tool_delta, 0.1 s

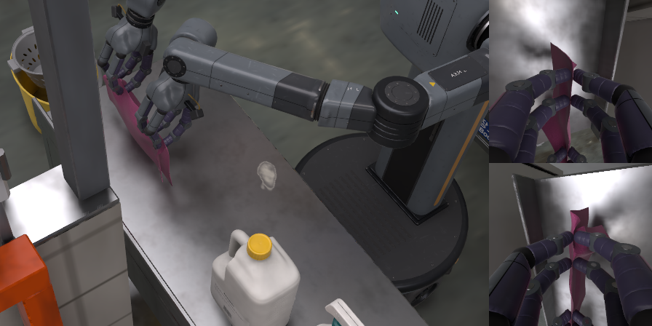R -190 1456 1222, -28 94 -19, 78 34 53, 0, tips 22 -4 177, 22 15 177, -22 12 177, -22 -7 177. L -90 1457 1073, -28 94 -19, -78 -34 -53, 0, tips 21 10 176, 22 -8 176, -22 -10 176, -22 8 177. Camera 2453, 6 82 57, 100 -7 0

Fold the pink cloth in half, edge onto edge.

R500500500t500506498i500492497m500491497r500508497 L500500500500500500501t501473485i500535479m500536479r500462476
